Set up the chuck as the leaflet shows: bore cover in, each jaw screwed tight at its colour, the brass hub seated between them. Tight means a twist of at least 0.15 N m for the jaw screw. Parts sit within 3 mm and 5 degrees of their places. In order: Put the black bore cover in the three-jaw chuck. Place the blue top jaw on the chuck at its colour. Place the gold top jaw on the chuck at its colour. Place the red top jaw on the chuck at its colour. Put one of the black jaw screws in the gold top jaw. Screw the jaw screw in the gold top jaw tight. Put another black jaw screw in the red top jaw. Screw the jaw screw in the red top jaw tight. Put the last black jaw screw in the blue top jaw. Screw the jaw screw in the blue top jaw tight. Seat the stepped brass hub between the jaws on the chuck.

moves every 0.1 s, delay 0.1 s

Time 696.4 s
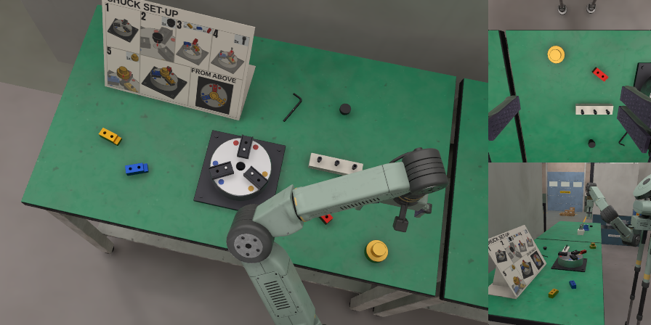C570 R587785325500600500403500522120e510767306

hold
B503501505
B509505517
B518510533
B526515548
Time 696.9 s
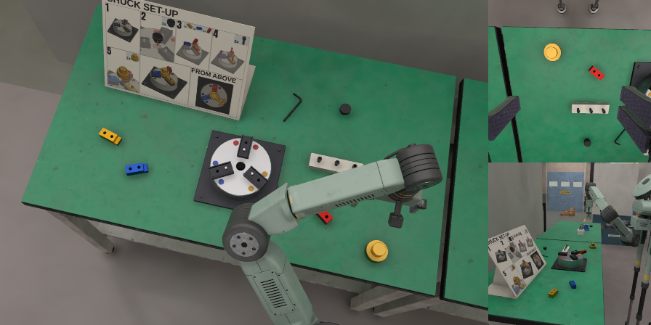C570 R582784328500600500402500519120e508767307

B532518559
B535520565
B535521567
B534520564
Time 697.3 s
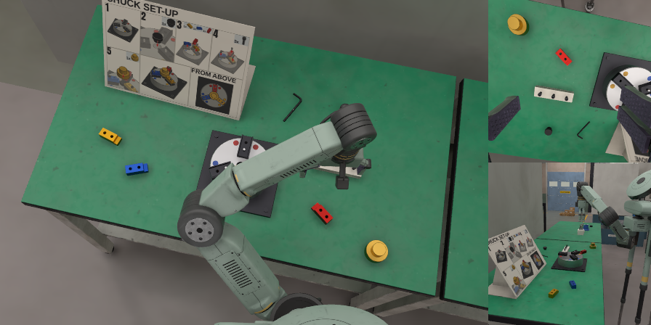C570 R552785349500600500400500501120e484767314

B530518557
B524514545
B516509531
B507504515
